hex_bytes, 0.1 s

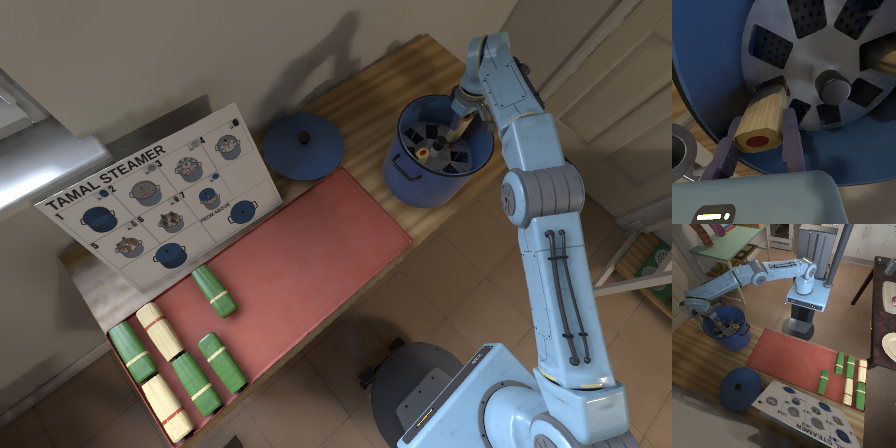R 369 650 548, 8 99 -7, -85 3 -52, 42. Base. Camera 1655, 8 93 37, 100 -8 0

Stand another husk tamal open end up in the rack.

7F980B8218008008008AC800800800
